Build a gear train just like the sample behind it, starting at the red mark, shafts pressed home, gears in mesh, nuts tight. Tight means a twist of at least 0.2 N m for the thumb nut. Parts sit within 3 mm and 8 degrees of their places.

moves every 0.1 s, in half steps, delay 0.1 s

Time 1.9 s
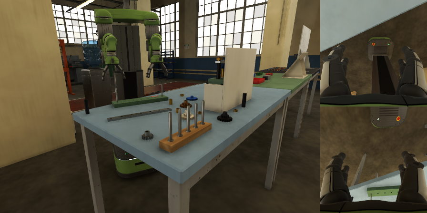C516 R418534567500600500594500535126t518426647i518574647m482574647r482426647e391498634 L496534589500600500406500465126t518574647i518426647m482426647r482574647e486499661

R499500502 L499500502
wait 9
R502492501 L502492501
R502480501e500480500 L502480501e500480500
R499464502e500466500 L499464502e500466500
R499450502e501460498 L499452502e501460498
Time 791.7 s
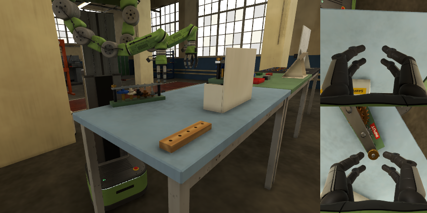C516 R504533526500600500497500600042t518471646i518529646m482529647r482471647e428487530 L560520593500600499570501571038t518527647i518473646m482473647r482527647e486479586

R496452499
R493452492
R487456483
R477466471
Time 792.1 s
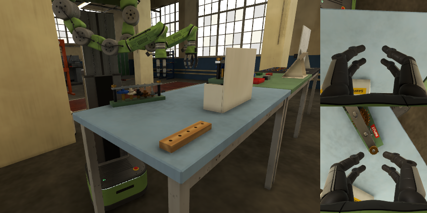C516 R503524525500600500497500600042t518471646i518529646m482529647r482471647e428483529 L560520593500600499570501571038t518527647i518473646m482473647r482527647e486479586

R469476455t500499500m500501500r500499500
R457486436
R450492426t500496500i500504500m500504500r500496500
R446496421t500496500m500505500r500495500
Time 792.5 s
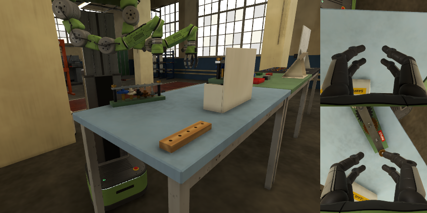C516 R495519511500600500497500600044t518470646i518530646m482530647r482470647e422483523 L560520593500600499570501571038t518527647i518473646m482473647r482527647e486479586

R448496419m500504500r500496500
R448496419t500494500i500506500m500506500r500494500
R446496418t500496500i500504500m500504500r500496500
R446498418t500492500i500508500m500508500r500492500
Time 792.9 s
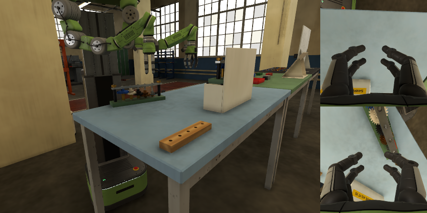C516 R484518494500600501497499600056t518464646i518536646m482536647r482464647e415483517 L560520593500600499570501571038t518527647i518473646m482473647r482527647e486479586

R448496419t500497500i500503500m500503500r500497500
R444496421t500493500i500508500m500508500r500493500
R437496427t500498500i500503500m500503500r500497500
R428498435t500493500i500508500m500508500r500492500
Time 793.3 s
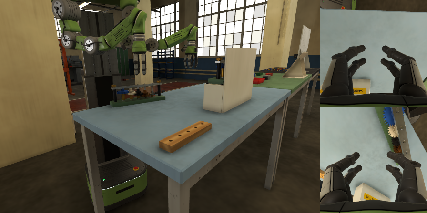C516 R472518476500600501497499600068t518457646i518542646m482542647r482458647e408482511 L560520593500600499570501571038t518527647i518473646m482473647r482527647e487479586

R422500440t500498500i500503500m500503500r500497500
R417500444t500493500i500508500m500508500r500492500
R416502446t500497500i500503500m500503500r500497500
R416502448t500492500i500508500m500508500r500492500
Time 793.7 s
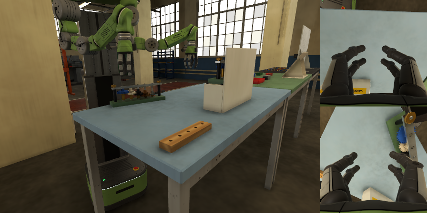C516 R457518465500600500497500600078t518453647i518547647m482547647r482453647e398483509 L560520593500600499570501571038t518527647i518473646m482473647r482527647e487479586

R416502448t500498500i500502500m500502500r500498500
R415502447t500493500i500507500m500507500r500493500
R415502447t500498500i500502500m500502500r500498500
R416500448t500493500i500507500m500507500r500493500
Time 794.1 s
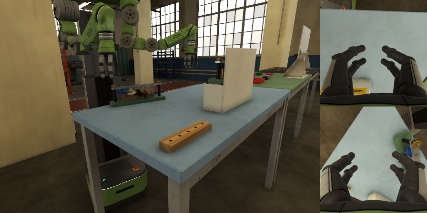C516 R440519454500600501497499600090t519447647i518553647m482553647r482447647e390483507 L560520593500600499570501571038t518527647i518473646m482473647r482527647e487479586

R421500452t500499500i500502500m500502500r500498500
R430502456t500494500i500507500m500507500r500493500
R443500463t500499500i500502500m500502500r500498500
R456500472t500493500i500507500m500507500r500493500
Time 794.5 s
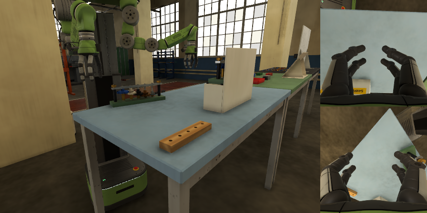C516 R424519443500600501497499600099t519442647i518558647m482558647r482442647e385482505 L560520593500600499570501571038t518527647i518473646m482473647r482527647e487479586

R470498483t500490500i500510500m500510500r500490500
R485498494t500488501i500515500m500515500r500485500
R494498498
Rt500494500
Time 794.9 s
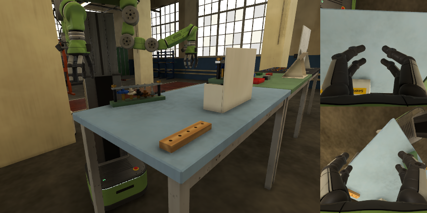C516 R419519440500600500497500600124t519431647i518571647m482571647r482429647e384482504 L560520593500600499570501571038t518527647i518473646m482473647r482527647e487479586

hold
Re495470511
hold
R499502502
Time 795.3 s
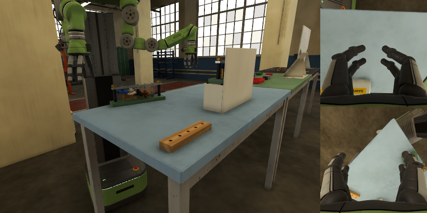C516 R419519440500600500497500600126t519426647i518574647m482574647r482426647e384482504 L560520593500600499570501571038t518527647i518473646m482473647r482527647e487479586

hold
hold
R497500500
hold
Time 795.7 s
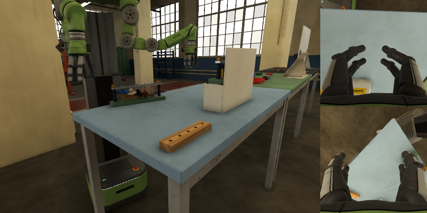C516 R419519440499600500497500600126t519426647i518574647m482574647r482426647e384482504 L560520593500600499570501571038t518527647i518473646m482473647r482527647e487479586

hold
hold
hold
hold
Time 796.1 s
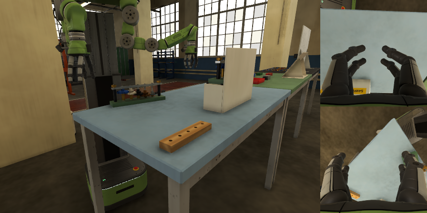C516 R419519440500600500497500600126t519426647i518574647m482574647r482426647e384482504 L560520593500600499570501571038t518527647i518473646m482473647r482527647e487479586

hold
hold
hold
hold
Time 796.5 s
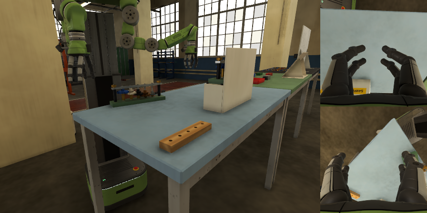C516 R419519440500600500497500600126t519426647i518574647m482574647r482426647e384482504 L560520593500600499570501571038t518527647i518473646m482473647r482527647e487479586

done
